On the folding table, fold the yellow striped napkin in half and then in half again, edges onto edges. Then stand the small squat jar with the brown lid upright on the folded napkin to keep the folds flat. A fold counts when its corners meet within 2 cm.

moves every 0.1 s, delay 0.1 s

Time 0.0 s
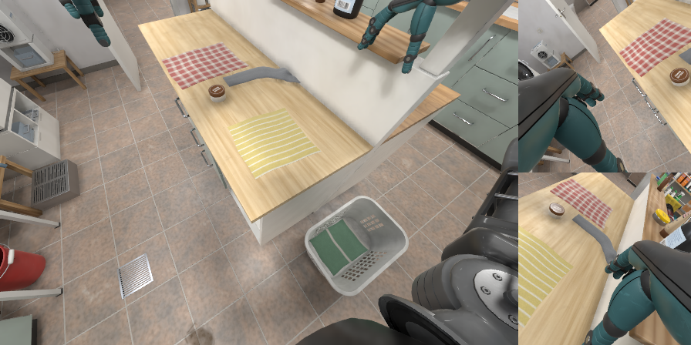C560 R574552353500600501448499585096t515488623i521606624m504606625r487607622e635567291 L441531333500600500552500414096t515512623i521394624m504394625r487393622e433532238

hold
R499501501
R497504503501501499500
R493509507502502498500
R487515511503504496500
R481521515504505495500
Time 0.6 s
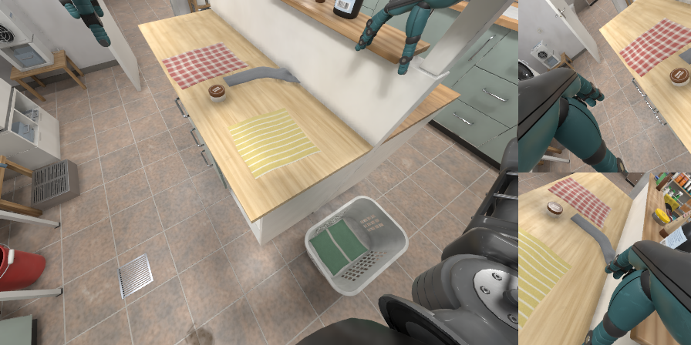C560 R572555356502600503450499587096t515488623i521606624m504606625r487607622e634568292 L441531333500600500552500414096t515512623i521394624m504394625r487393622e433532238

R476525518506505495500
R471529519509505494500
R466533518511505493500
R460535516513503494500
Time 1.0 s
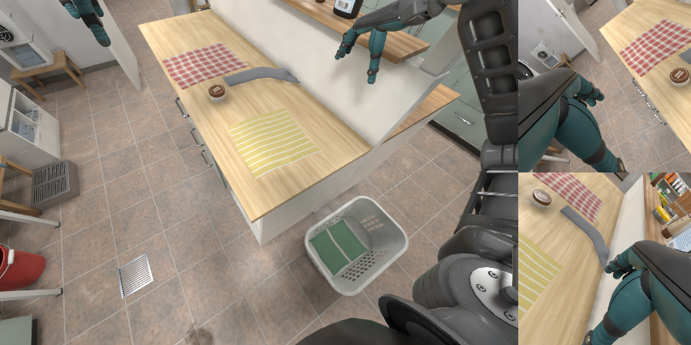C560 R561566364511599512457494590096t515488623i521606624m504606625r487607622e629572298 L441531333500600500552500414096t515512623i521394624m504394625r487393622e433532238

R454535512515500496500e486512512
R449534506517498497500e485512512
R445532499518495499500
R441530491519492501500
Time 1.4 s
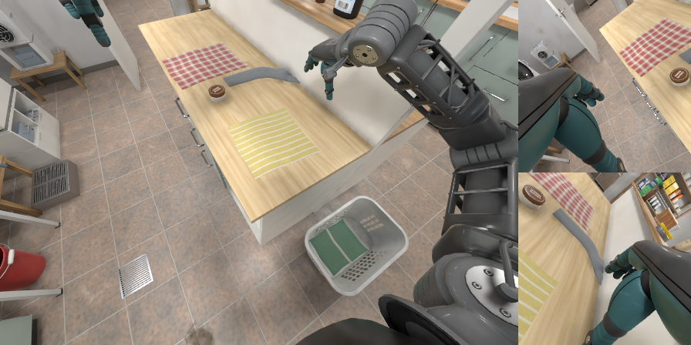C560 R541580369517593534456476587096t515488623i521606624m504606625r487607622e622578303 L441531333500600500552500415096t515512623i521394624m504394625r487393622e433532238

R439528483518489503500e481519510
R438524474517487505500e481518509
R439520466516485507500e484519507
R443516459514484509500e485519505
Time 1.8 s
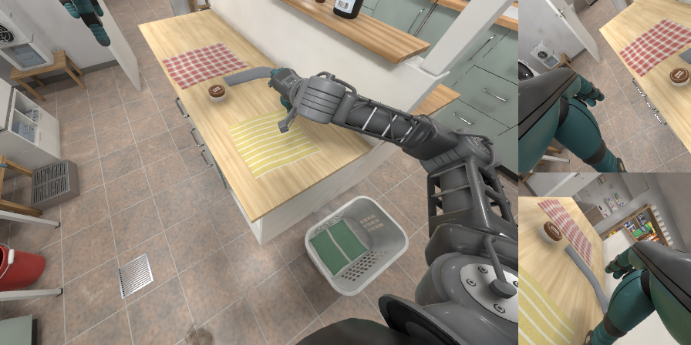C560 R514591361504581558445453569096t515488623i521606624m504606625r487607622e613587307 L441531333500600500552500414096t515512623i521394624m504394625r487393622e433532238

R448512454511483510500e485517504
R455508453509483510500e486517502
R462506454508485509500e488515502
R469503458506487508500e489511502
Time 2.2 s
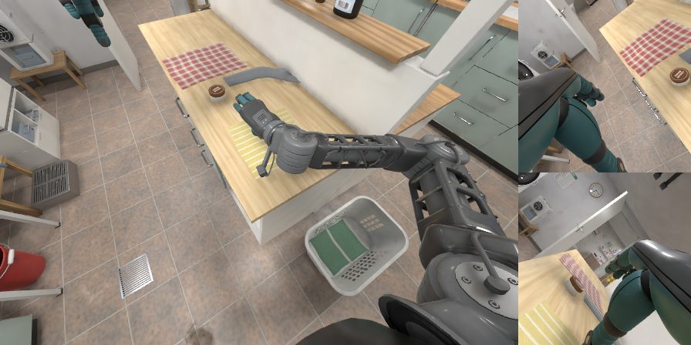C560 R492595342478569569439436546096t515488623i521606624m504606625r487607622e607594309 L441531333500600500552500414096t515512623i521394624m504394625r487393622e433532238

R476501464504488507500e492509501
R484501472502491506500e495508500
R490500481501494504500e497505500
R495499492501497502500
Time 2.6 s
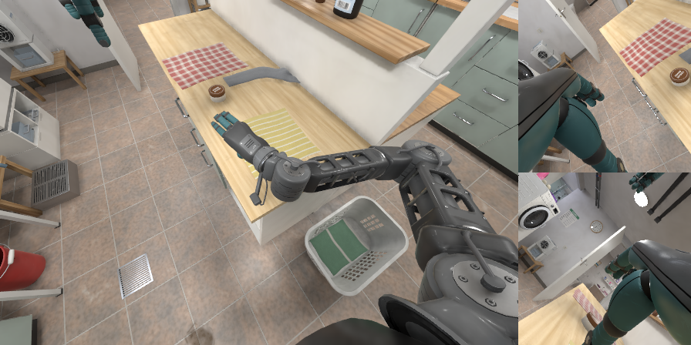C560 R482595328462563568440427533096t515488623i521606624m504606625r487607622e604597309 L441531333500600500552500415096t515512623i521394624m504394625r487393622e433532238

R499499498
hold
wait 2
R500499501 L500499500
R500496500e500495500 L500495500e500495500
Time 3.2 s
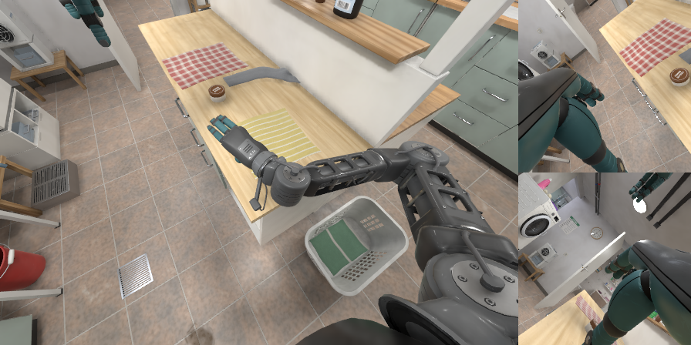C560 R482595327460562567440427531096t515488623i521606624m504606625r487607622e604597309 L441531333500600500552500414096t515512623i521394624m504394625r487393622e433532238

R500490500e500489500 L500490500e500490500
R500484500e500484500 L500484500e499484500
R500480500e500481500 L500480500e500480500
R500476500e499478501 L500476500e502477500
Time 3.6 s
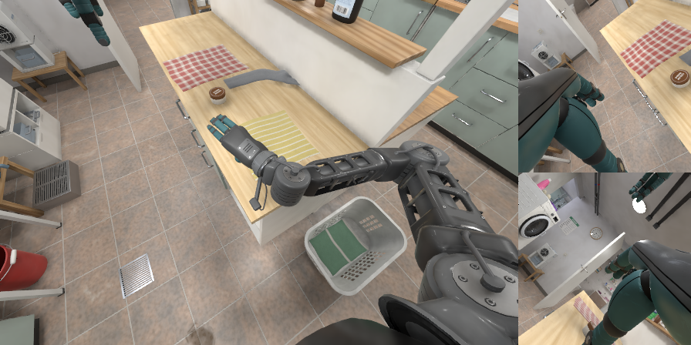C560 R482595327460562568440427531096t515488623i521606624m504606625r487607622e604596309 L441531333500600500552500415096t515512623i521394624m504394625r487393622e433531238

R500474500e499477501 L500474500e505476501
R500476500e499478501 L500476500e503477500
R500479500e500479500 L500478500e501479500
R500480500e500480500 L500480500e500480500
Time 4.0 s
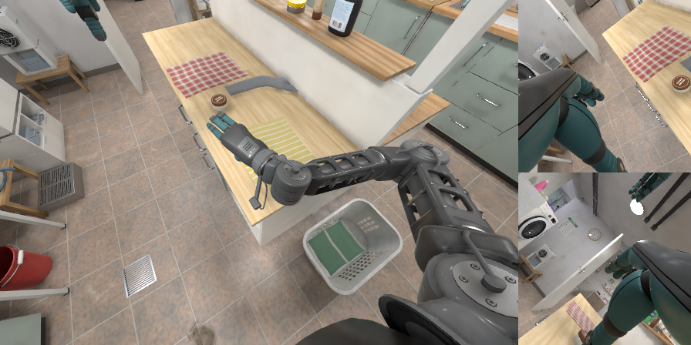C560 R482593327460562568440427531096t515488623i521606624m504606625r487607622e604595309 L441529333500600500552500415096t515512623i521394624m504394625r487393622e435530238

R500481500e500480500 L500481500e500480500
R500482500e500481500 L500481500e499481500
R500480500e500480500 L500480500e500480500
R500480500e500480500 L500480500e500480500
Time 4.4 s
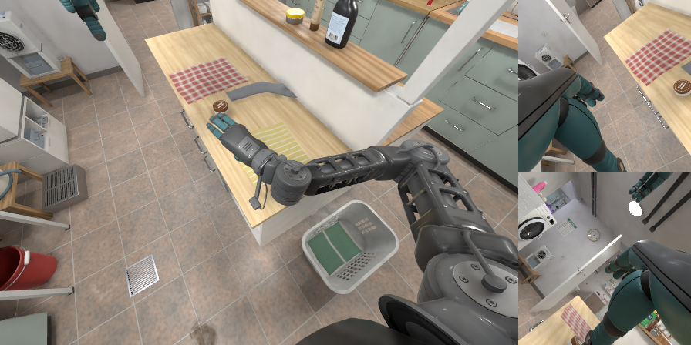C560 R482593327460562568440427531096t515488623i521606624m504606625r487607622e604595309 L441529333500600500552500414096t515512623i521394624m504394625r487393622e435530238

R500481500e500481500 L500481500e500481500
R500482500e500481500 L500481500e500481500
R500481500e500481500 L500482500e499481500
R500480500e500481500 L500480500e500480500
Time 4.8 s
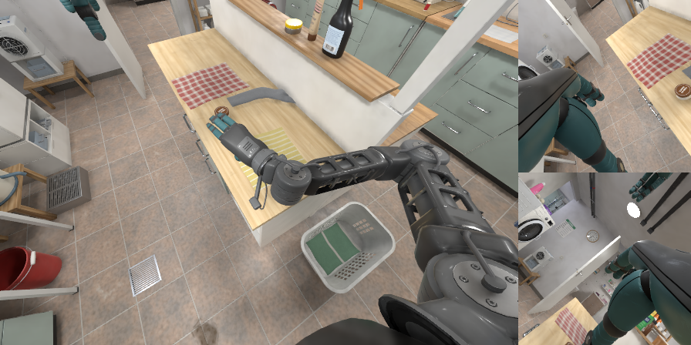C560 R482593327460562567440427531096t515488623i521606624m504606625r487607622e604595309 L441529333500600500552500415096t515512623i521394624m504394625r487393622e435530238

R500481500e500481500 L500481500e499481500
R500481500e500480500 L500481500e500481500
R500481500e500481500 L500481500e500481500
R500481500e500481500 L500481500e500481500
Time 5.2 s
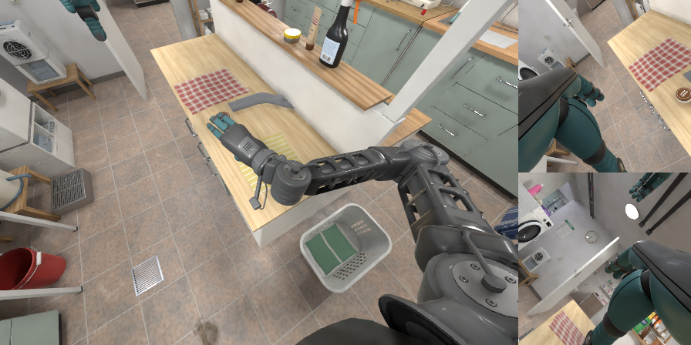C560 R482593327460562568440427531096t515488623i521606624m504606625r487607622e604595309 L441529333500600500552500415096t515512623i521394624m504394625r487393622e435530238

R500481500e500481500 L500481500e500481500
R500482500e500482500 L500482500e499482500
R500481500e500481500 L500481500e499481500
R500482500e500481499 L500482500e498481500
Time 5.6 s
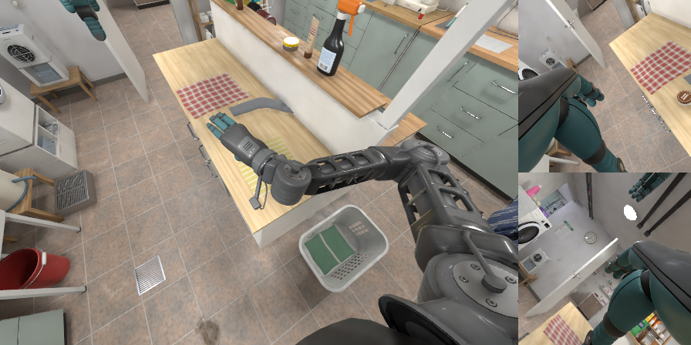C560 R482593327460562568440427531096t515488623i521606624m504606625r487607622e604595309 L441529333500600500552500414096t515512623i521394624m504394625r487393622e434530238

R500485500e501481499 L500485500e495483500
R500491500e501487499 L500491500e495488500
R500496500 L500496500
hold
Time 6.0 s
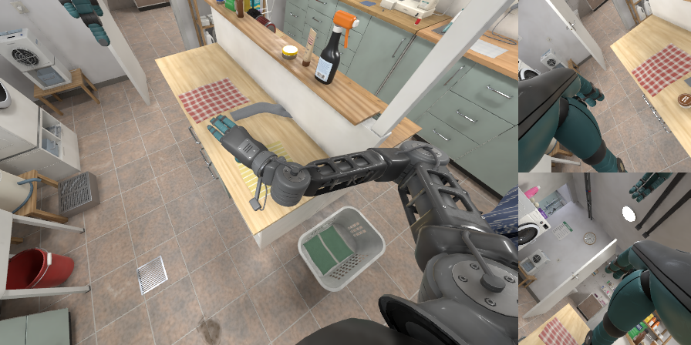C560 R482596327460562567440427531096t515488623i521606624m504606625r487607622e604597309 L441531333500600500552500414096t515512623i521394624m504394625r487393622e433532238

hold
hold
hold
hold
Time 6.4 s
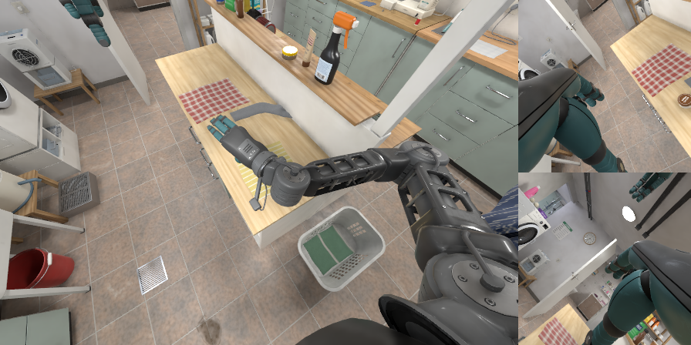C560 R482595327460562567440427531096t515488623i521606624m504606625r487607622e604597309 L441531333500600500552500414096t515512623i521394624m504394625r487393622e433532238

B500500499
B501500496
B503500492
B504500489
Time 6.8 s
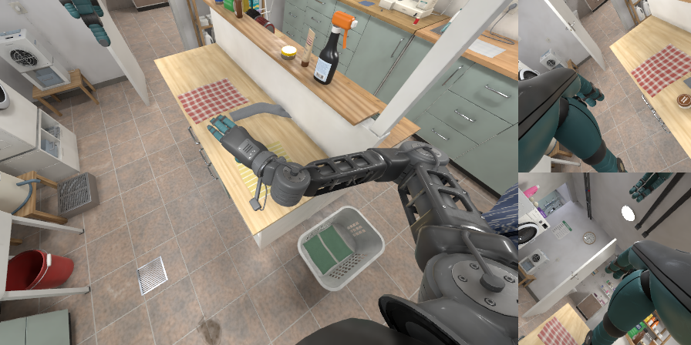C560 R482595327460562567440427531096t515488623i521606624m504606625r487607622e604597309 L441531333500600500552500414096t515512623i521394624m504394625r487393622e433532238

B504500487
B505500486
B505500485
B506500484
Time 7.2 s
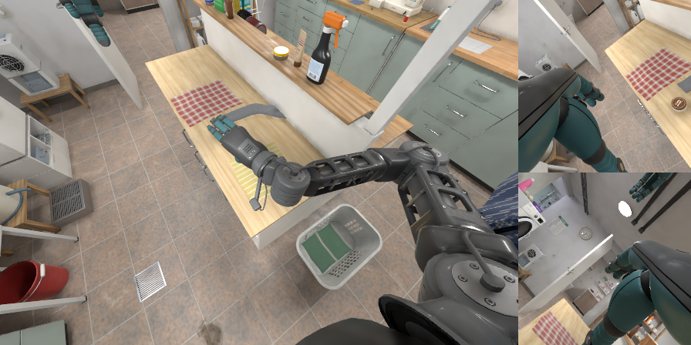C560 R482595327460562568440427531096t515488623i521606624m504606625r487607622e604597309 L441531333500600500552500414096t515512623i521394624m504394625r487393622e433532238

B506501483
B505501484
B504500485
B504500487
